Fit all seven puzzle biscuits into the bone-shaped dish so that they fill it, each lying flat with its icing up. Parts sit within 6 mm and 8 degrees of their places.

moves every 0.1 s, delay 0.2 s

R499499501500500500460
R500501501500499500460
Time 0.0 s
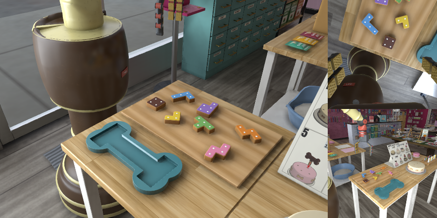C536 R500574453501600500469500405132e433449512

R502505503500497500460
R505511504500495500500
R507516506500492500500
R509524508500489499460
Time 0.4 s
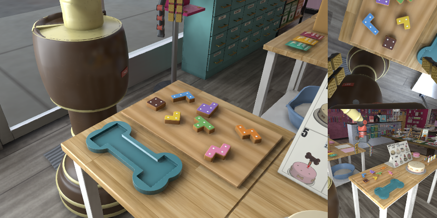C536 R501577454500600500473500404130e435450511

R511531510500486499460
R512535510500485500460
R512535508500485500460
R510535507500485499460
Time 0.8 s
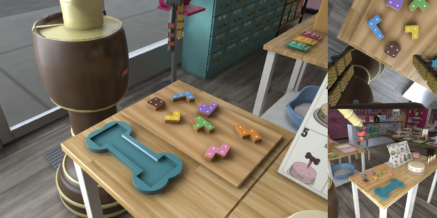C536 R506590457500600501492501400098e443454507

R509535507500484499461
R507536506500484499500
R505537505499485499500
R504536504499486499500
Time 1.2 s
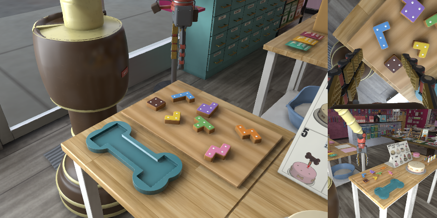C536 R510606460500600501516501401061e453460502

R504533504500486499500
R502528503500488499500
R500522502500491499500
R498515501500493499500
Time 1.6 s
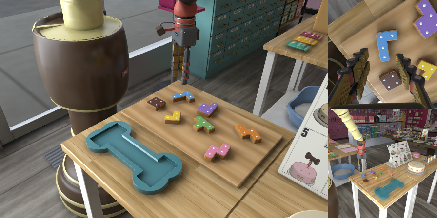C536 R512622462500600501536501407049e461468497

R498509501500496499500
R498503500
R499500500500499500500
hold
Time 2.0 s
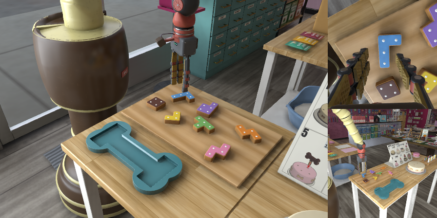C536 R512627462501600501542501409049e464471495

hold
hold
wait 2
R498497501
R498496501
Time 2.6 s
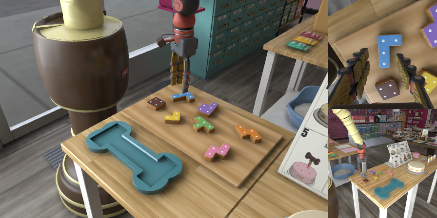C536 R512627462500600501543501410049e464471495

hold
hold
hold
R499500500
R499502500
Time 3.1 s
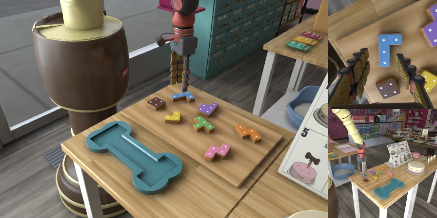C536 R512627462500600501543501410049e463470495

R500504500
R500506499
R499509500
R499511500
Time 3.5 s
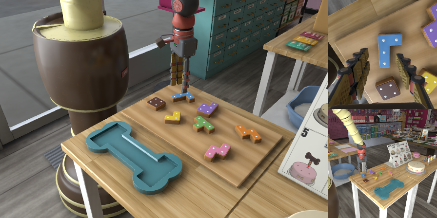C536 R512628462500600501543501410049e465472494

R499510501
R499509500
R500507500
R500505500
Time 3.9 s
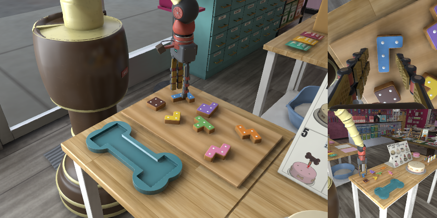C536 R512633461500600501543501410049e467475492

R500503501
R500501501
hold
R499499500
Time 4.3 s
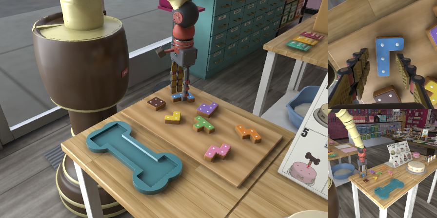C536 R512636461500600501543501410049e468476492

R499499500
hold
R500498500499500500470
hold
R499498501
